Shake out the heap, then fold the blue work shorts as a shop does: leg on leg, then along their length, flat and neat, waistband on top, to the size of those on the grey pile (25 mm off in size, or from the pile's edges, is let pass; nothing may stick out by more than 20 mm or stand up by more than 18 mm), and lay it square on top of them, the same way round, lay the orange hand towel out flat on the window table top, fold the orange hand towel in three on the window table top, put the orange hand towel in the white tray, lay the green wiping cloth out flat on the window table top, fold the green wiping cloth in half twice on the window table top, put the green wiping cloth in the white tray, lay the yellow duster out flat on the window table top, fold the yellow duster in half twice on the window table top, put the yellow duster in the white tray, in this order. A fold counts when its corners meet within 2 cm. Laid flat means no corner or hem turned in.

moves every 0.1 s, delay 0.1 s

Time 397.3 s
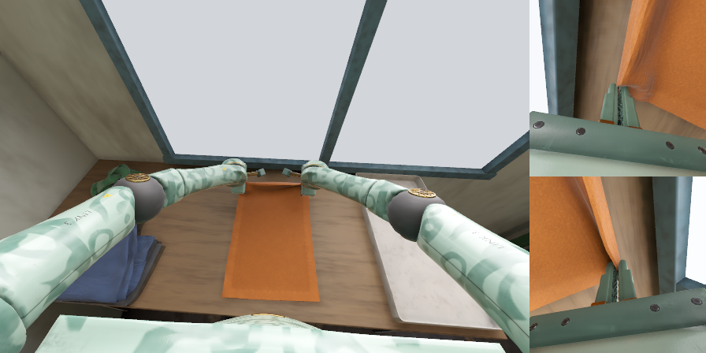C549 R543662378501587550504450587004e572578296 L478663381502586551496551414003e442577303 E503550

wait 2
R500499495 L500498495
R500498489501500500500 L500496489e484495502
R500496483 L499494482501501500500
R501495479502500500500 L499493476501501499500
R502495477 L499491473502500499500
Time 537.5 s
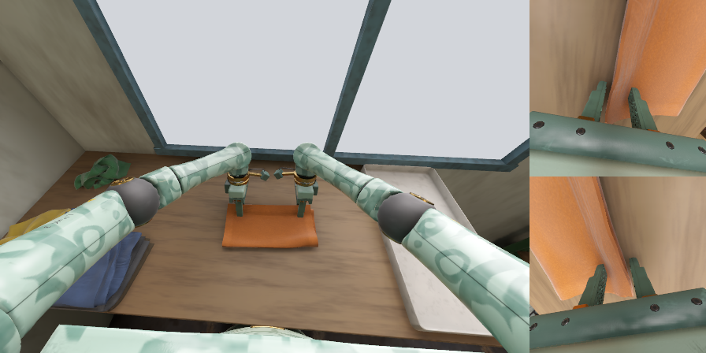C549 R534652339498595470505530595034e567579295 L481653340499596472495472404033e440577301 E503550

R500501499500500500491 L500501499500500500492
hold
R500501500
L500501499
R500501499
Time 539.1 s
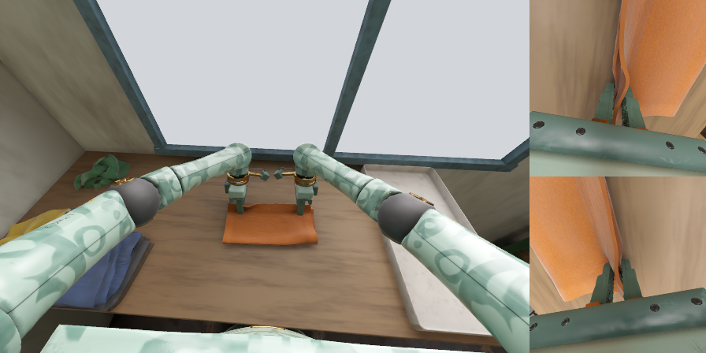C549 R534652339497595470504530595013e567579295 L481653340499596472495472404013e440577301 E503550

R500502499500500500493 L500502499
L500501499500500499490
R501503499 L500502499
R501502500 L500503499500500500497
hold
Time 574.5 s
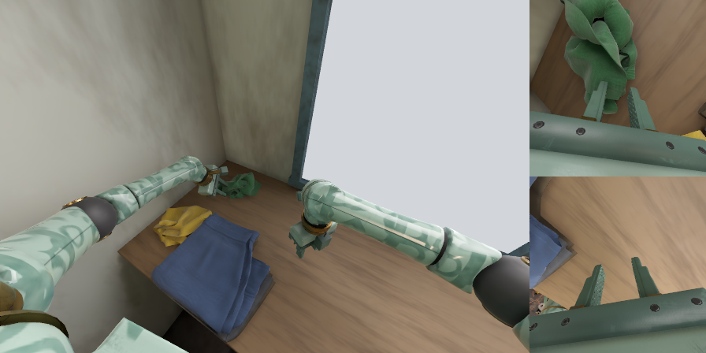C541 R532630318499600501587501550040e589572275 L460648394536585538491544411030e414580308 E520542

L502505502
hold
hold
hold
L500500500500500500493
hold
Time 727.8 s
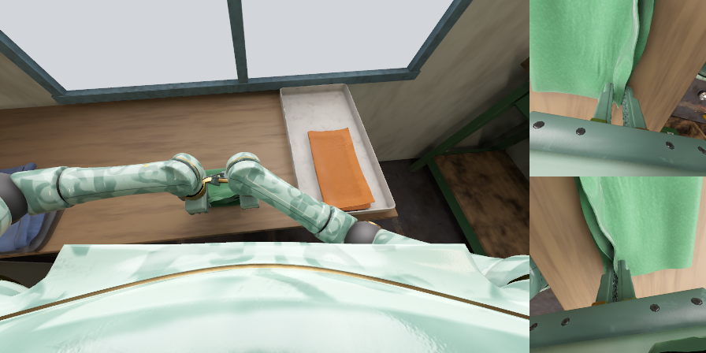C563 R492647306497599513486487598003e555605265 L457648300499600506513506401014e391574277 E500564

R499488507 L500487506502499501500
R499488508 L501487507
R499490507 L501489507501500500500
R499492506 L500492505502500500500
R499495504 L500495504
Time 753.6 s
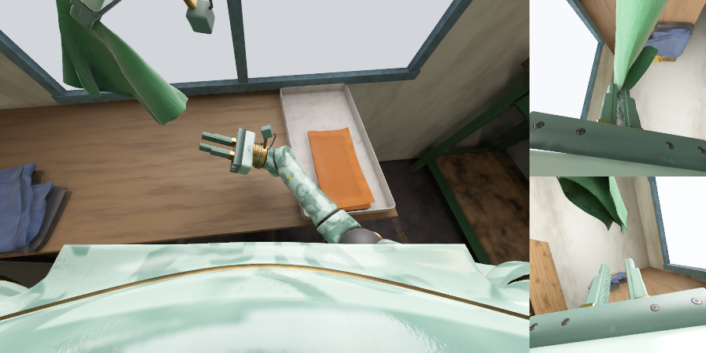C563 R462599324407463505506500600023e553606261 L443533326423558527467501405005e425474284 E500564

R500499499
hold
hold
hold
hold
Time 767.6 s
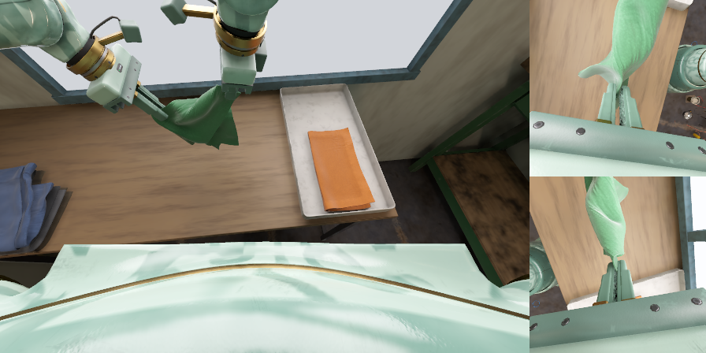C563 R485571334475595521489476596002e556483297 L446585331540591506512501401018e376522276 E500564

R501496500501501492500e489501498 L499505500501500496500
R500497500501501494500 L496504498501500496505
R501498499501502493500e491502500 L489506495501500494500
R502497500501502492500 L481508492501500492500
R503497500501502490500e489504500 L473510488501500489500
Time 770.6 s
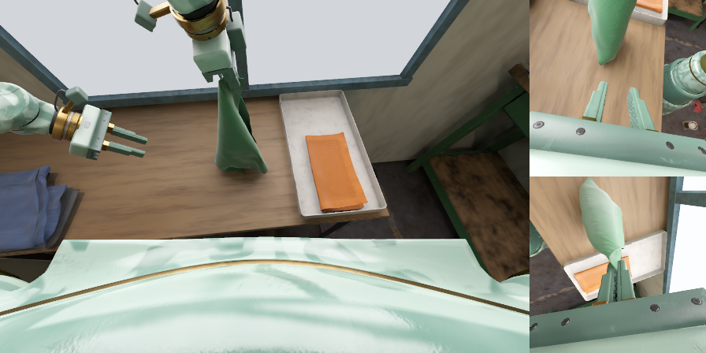C563 R488567337513596526488475596002e546494302 L424608324571570510513501401030e367537257 E500564

R500478500e501485500 Le504485507
R500478499e501485500 Le504486507
R501477499e501485500 Le504487507
R501478500e501485500 Le504488507
R500480500e500485500 Le505488506
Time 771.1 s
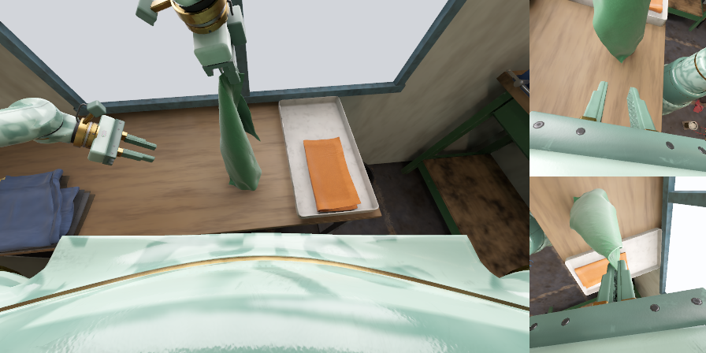C563 R488566339513596526488475596002e547496305 L424619327571570510513501401030e369540264 E500564

R500480500e500485500 Le505488507
R500480499e500486500 Le505489507
R500481499e501487500 Le505490505
R501482500e500487501 Le505491505
R501484500e500487501 Le505491505
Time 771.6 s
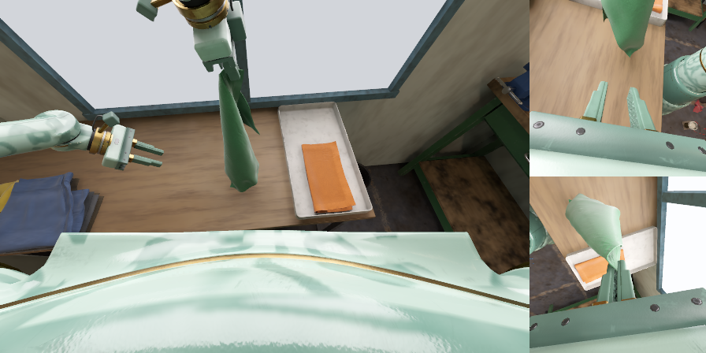C563 R488566341513596526488475596002e547499307 L424629328571570510513501401030e372545269 E500564

R500485500e500487501 L500499499e505493504
R500487499e500488502 Le505494503
R500488499e500491502 Le505496502
R501491500 L500499500
R501494500e500498501 Le501498500
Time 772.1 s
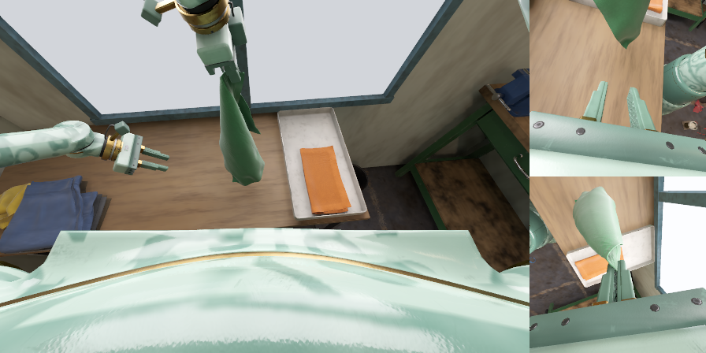C563 R488568342513596526488475596002e548502309 L424638330571570510512501401030e375550273 E500564

hold
R500497500
hold
hold
hold
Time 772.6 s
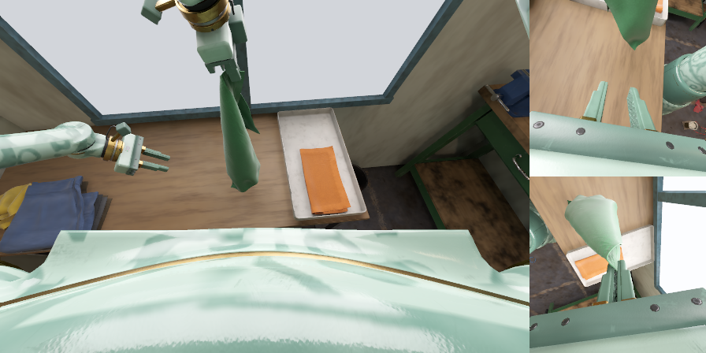C563 R488568343513596526488475596002e548502309 L424639330571570510513501401030e375551273 E500564

hold
hold
hold
hold
hold
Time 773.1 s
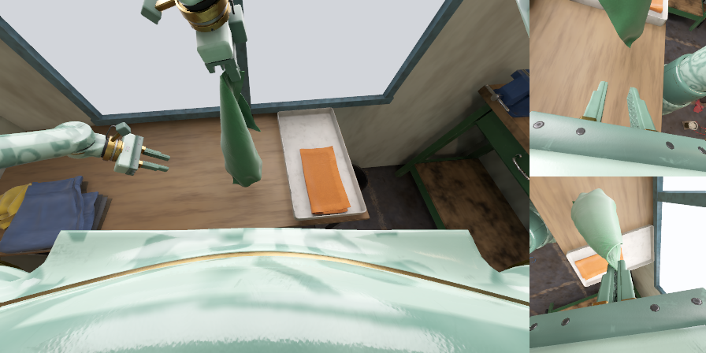C563 R488568343513596526488475596002e548502309 L424638330571570510513501401030e375551273 E500564

hold
hold
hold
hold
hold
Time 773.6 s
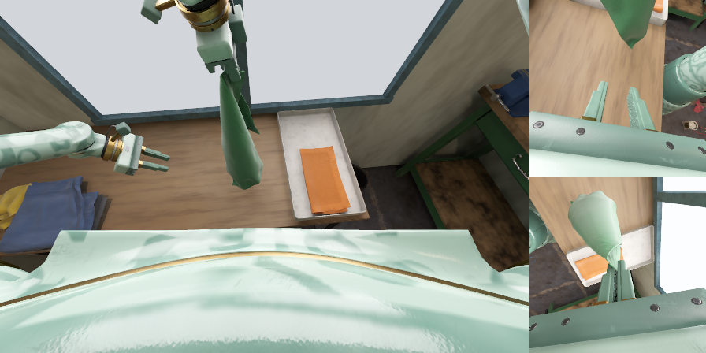C563 R488568343513596526488475596002e548502309 L424638330571570510513501401030e375551273 E500564

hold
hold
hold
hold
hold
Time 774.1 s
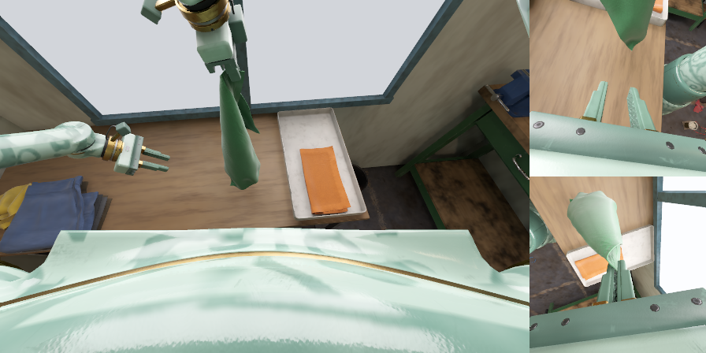C563 R488568343513596526488475596002e548502309 L424638330571570510513501401030e375550273 E500564

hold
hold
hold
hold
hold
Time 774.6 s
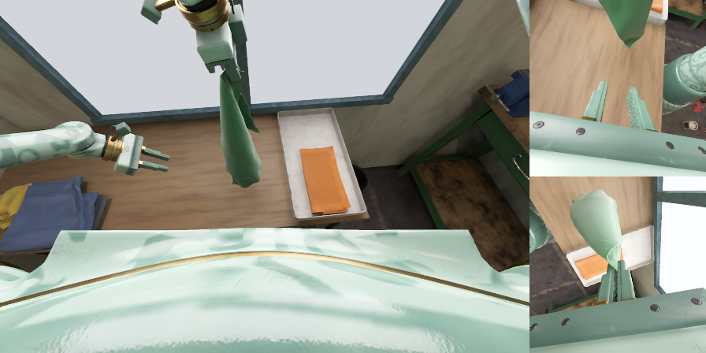C563 R488568343513596526488475596002e548502309 L424638330571570510513501401030e375550273 E500564

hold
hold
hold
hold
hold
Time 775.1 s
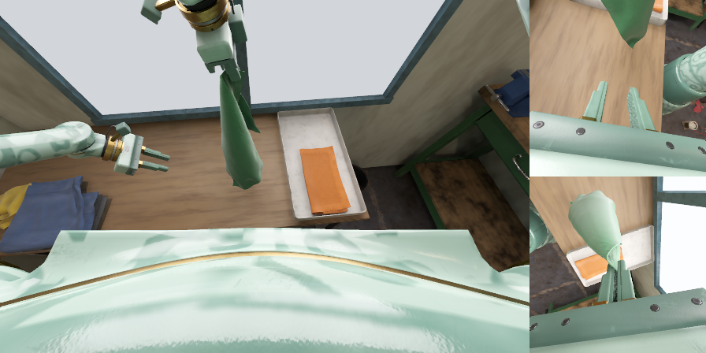C563 R488568343513596526488475596002e548502309 L424638330571570510513501401030e375550273 E500564

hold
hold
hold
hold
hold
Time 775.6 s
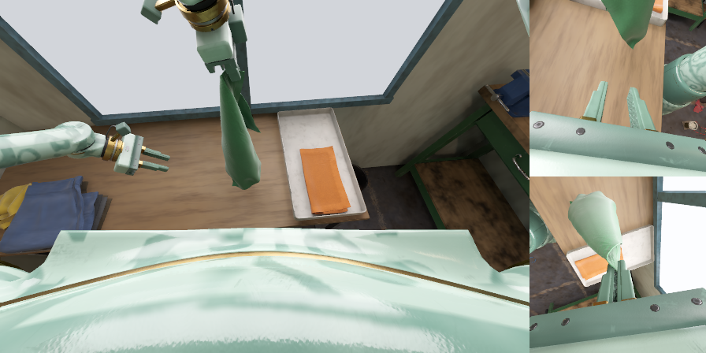C563 R488568343513596526488475596002e548502309 L424638330571570510513501401030e375550273 E500564

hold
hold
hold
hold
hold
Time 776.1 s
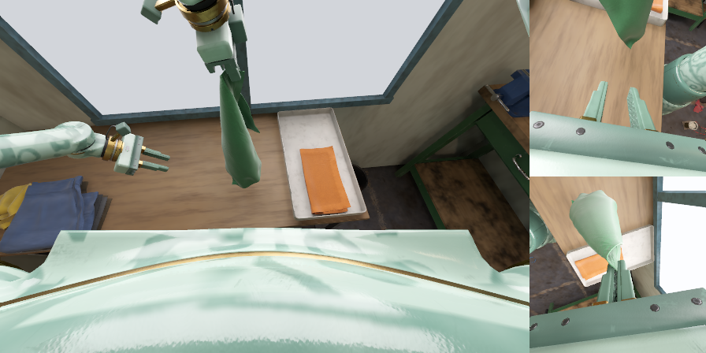C563 R488568343513596526488475596002e548502309 L424638330571570510513501401030e375550273 E500564

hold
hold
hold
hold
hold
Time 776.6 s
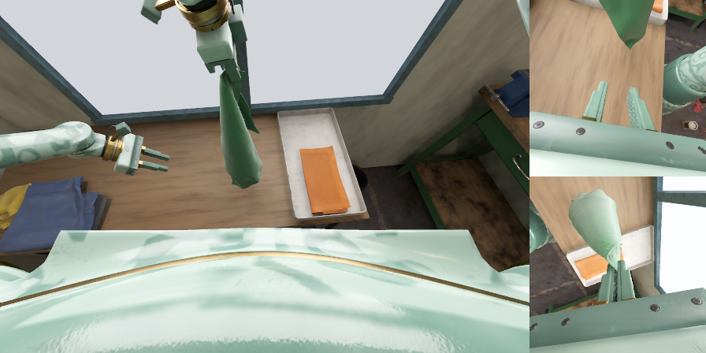C563 R488568343513596526488475596002e548502309 L424638330571570510513501401030e375550273 E500564

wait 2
R500500499501498499500 L501498500
R499500499501494498500 L501498500500500499500
R499499499502490497500 L501497500500500498500
R500500499503488497500 L501497499501500497500
R500500500503487496500 L501497499501500497500
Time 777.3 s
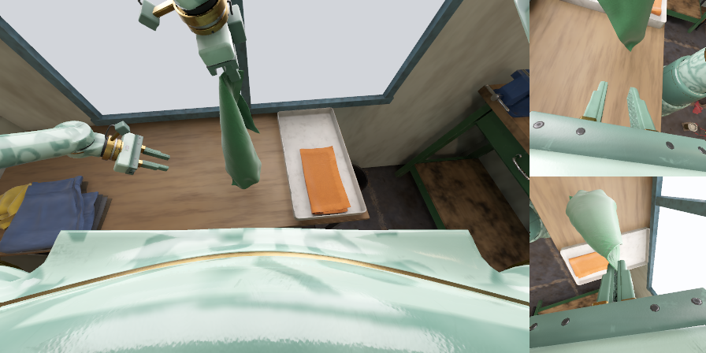C563 R488568343513594530477474594002e548502309 L424637330572568510513501401030e375551272 E500564

R500500500503486496500 L502497499500501497500
R499500500503486496500 L502496500500500497500
R499500500503486497500 L501496499500500497500
R499499500503486497500 L501496499500500497500
R499499500503486497500 L502496499501500497500
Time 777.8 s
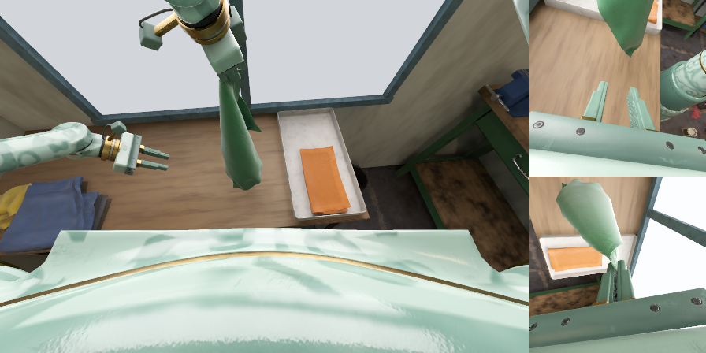C563 R487568343511592538452471583002e550503310 L425636330576564510512501401030e375554270 E500564

R499500500503487496500 L502495499501500497500
R499500500503487496500 L502495500500500497500
R498499500503486496500 L502496500500500497500
R498499500503486497500 L502496500
R499500500503486497500 L502496499500500497500
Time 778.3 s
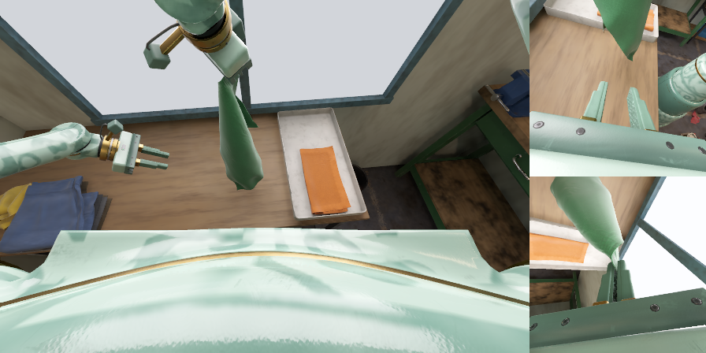C563 R486568344506589545431471566002e552505311 L426634330579560510512501401030e374556268 E500564

R500500500504487496500 L502496499501500497500
R499500500504487495500 L502497499501500497500
R498500500504488494500 L501496499500500497500
R499500500505488494500 L502496499500500497500
R499500501506488493500 L502496499500500496500
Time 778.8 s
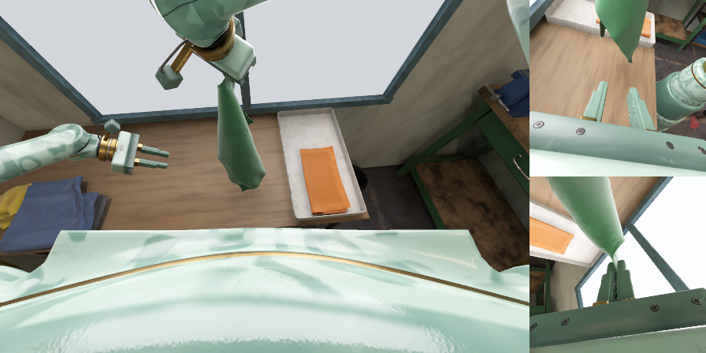C563 R486568344502585552415474546002e554507312 L427632329582556511512501401030e374558266 E500564

R500500501506489493500 L503496499501500496500
R499499500506489493500 L502497499501500497500
R498499500506488493500 L502496500500500497500
R498499500506488493500 L502496499500500497500
R499500500506489493500 L503496499500500497500
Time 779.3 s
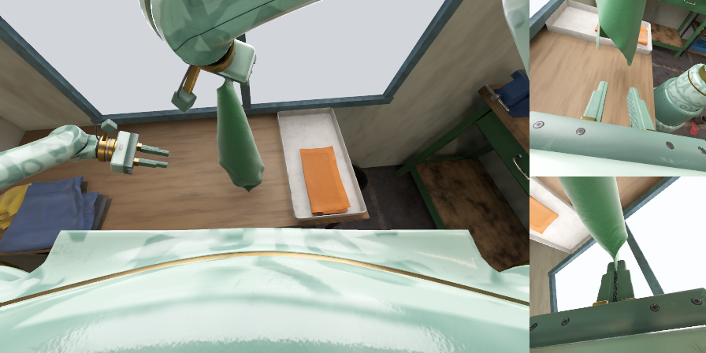C563 R485568345500578562404482523002e554507312 L428630329586551511512501401030e375562264 E500564

R499500500505489493500 L503496499501500497500
R498500500505489493500 L502497499501500496500
R498500500506488493500 L502497498500500496500
R498500500506488493500 L502497498500501497500
R498499500505489494500 L502497499500500497500
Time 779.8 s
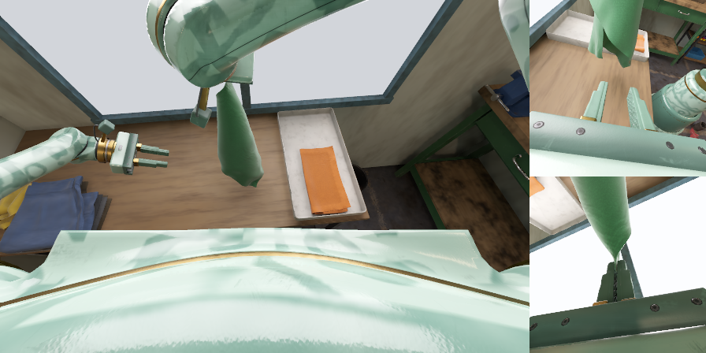C563 R483568345496572570400494501002e554508312 L429628328589545511512501401030e376565261 E500564

R499499500504491495500 L501497500
R499499499504494496500 L500498500500500498500
R500500499502497498500
hold
hold
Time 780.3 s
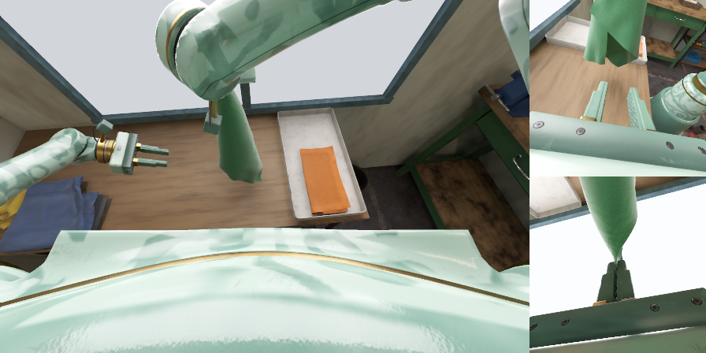C563 R483568345493568573401501489002e555509313 L429628329590542511512500401030e377568260 E500564

hold
hold
hold
hold
hold
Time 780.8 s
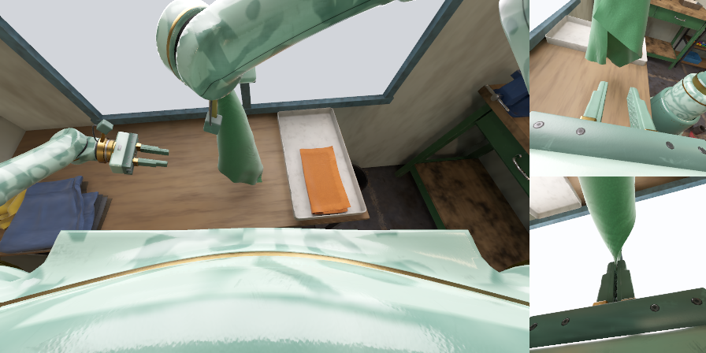C563 R483568345493568573401501489002e555509313 L429628329590542511512500401030e377568260 E500564

hold
hold
hold
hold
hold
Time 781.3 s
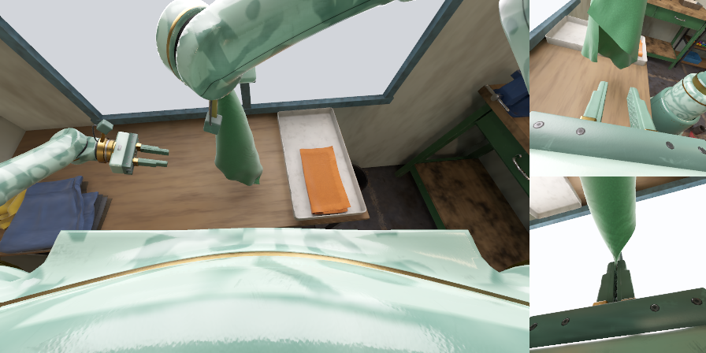C563 R483568345493568573401501489002e555509313 L429628329590542511512500401030e377568260 E500564

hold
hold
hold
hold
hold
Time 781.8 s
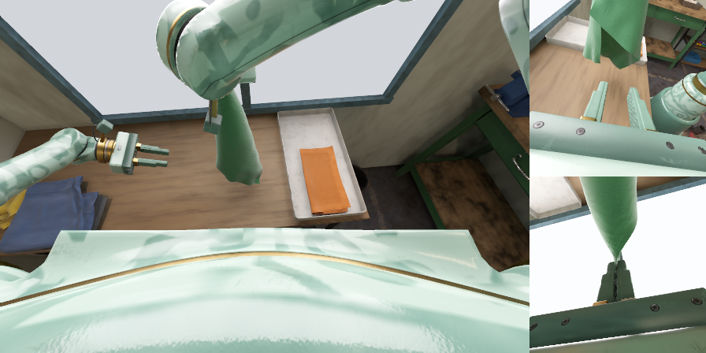C563 R483568345493568573401501489002e555509313 L429628329590542511512500401030e377568260 E500564

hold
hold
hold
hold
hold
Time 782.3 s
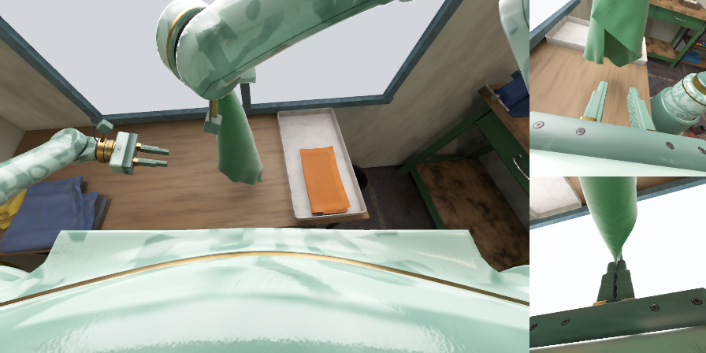C563 R483568345493568573401501489002e555509313 L429628329590542511512500401030e377568260 E500564

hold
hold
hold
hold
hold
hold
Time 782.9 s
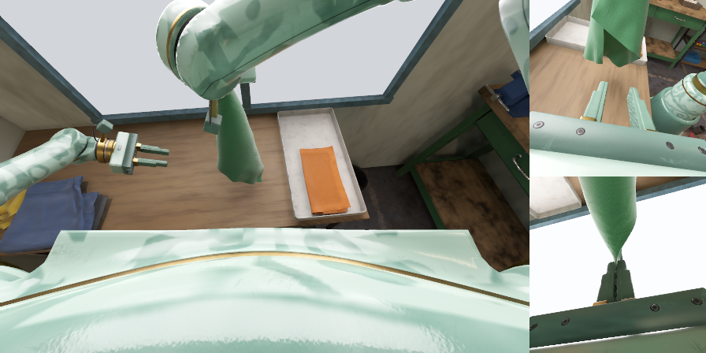C563 R483568345493568573401501489002e555509313 L429628329590542511512500401030e377568260 E500564

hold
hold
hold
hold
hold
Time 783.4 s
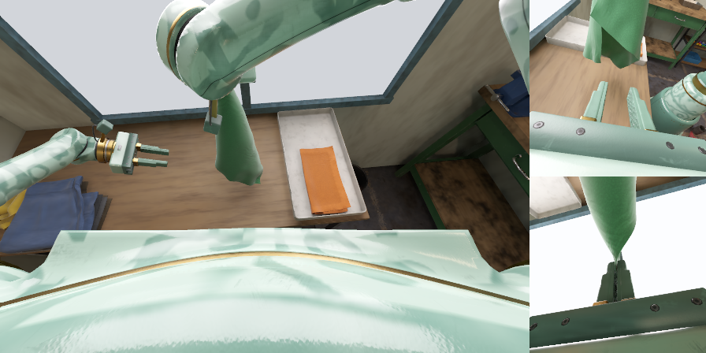C563 R483568345493568573401501489002e555509313 L429628329590542511512500401030e377568260 E500564

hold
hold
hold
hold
R500499499500497500500
R500499500500493500500
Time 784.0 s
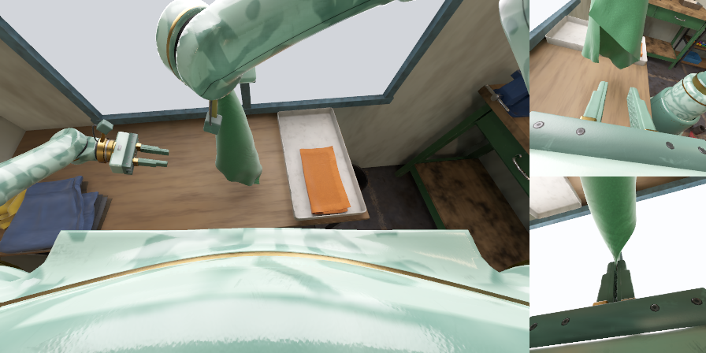C563 R483568345493568573401501489002e555509313 L429628329590542511512500401030e377568260 E500564

R500500500500490500500
R500500499500487500500
R499500499500485500500
R499500499500485500500
R499500499500486500500
